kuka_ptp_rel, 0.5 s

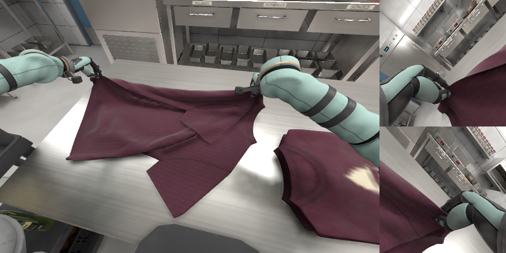R joints 72 40 -48 100 63 -103 95, 618 -95 89, 15 0 -99, 99 -1 15, 0, tips 13 37 102, 17 49 105, 5 48 105. L joints 69 94 -73 83 94 -19 19, 626 507 101, 33 -1 -94, -94 1 -33, 0, tips 14 -36 103, 18 -48 106, 1 -45 104. Torso joints 181. Base. Head 12 42. Camera 181 19 468, 57 15 -81, 20 -98 -4

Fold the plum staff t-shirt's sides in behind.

R: PTP_REL {A1 0.12, A2 -2.44, A3 -0.80, A4 -8.47, A5 -0.35, A6 5.39, A7 -5.90}
L: PTP_REL {A1 2.08, A2 -3.43, A3 -3.37, A4 -3.78, A5 6.88, A6 -6.85, A7 -3.52}
